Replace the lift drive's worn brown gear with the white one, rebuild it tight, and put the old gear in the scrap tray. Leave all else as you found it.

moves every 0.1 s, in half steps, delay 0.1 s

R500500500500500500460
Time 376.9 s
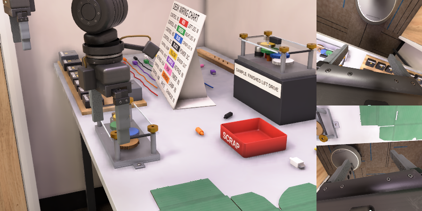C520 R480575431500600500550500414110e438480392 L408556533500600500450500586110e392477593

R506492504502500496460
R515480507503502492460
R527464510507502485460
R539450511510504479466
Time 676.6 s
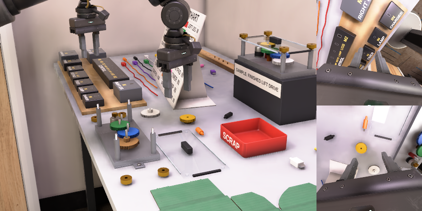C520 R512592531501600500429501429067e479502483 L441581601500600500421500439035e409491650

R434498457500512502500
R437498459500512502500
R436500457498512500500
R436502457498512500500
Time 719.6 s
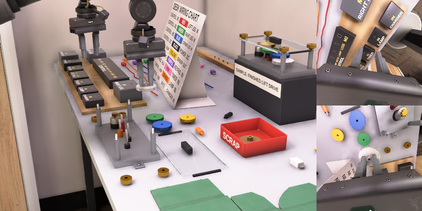C520 R490590545501600500404501474016e478501487 L441581601500600500421500439035e410491650

R488498425500514500500
R486498425498514500500e499478432
R484498425498514500500e495472434
R486496425500514502500e494482428
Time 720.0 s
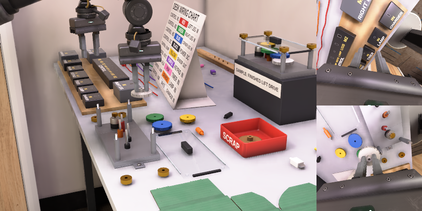C520 R487589529500600500401501484016e480499472 L441581601500600500421500439035e410491650

R488496425500514502500
R488500425500514500500
R488498427500514500500
R486498427500514500500
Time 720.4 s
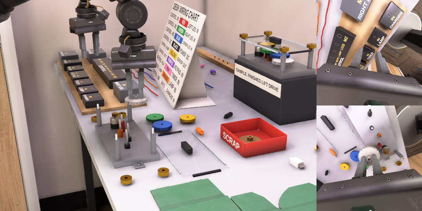C520 R485589514500600500400500494016e479497457 L441581601500600500421500439035e410491650

R486496425498514500500
R488500423498514500500
R488504427500514502500
R489508441500510502500e486504445
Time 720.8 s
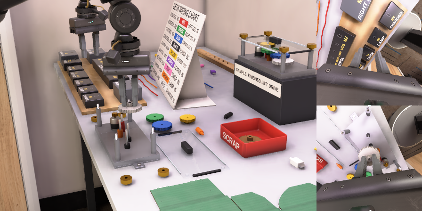C520 R482589498501600500400501504016e476498441 L441581601500600500421500439035e410491650

R491510459500506500500e489502463
R494506480e495502482
R498502494
hold
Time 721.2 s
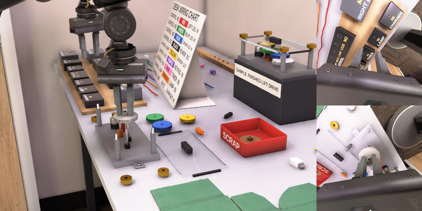C520 R480590489500600501400500509016e474499432 L441581601500600500421500439035e410491650

R500500500
hold
R500502500
R500504500
R500508500
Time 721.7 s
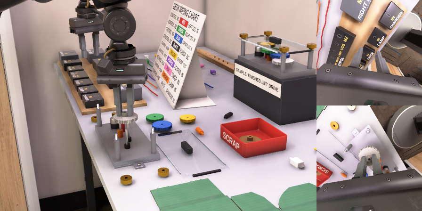C520 R480591489500600501400500509016e474499432 L441581601500600500421500439035e410491650

R500510500
R500512500
R500514500
R500514500
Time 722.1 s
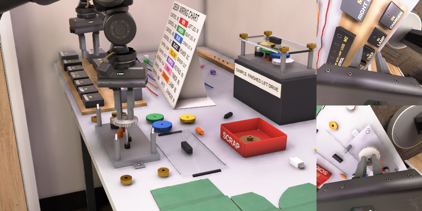C520 R480593489500600500400500509016e475501433 L441581601500600500421500439035e410491650

R500514500
R500510500
R500508500
R500504500
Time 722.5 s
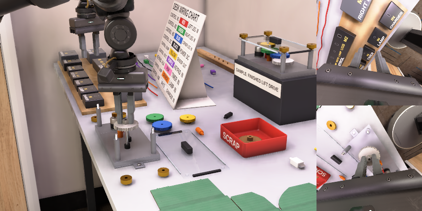C520 R481596489500600501400500509016e475502433 L441581601500600500421500439035e410491650

hold
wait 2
R500502500
R498504502
R498506502
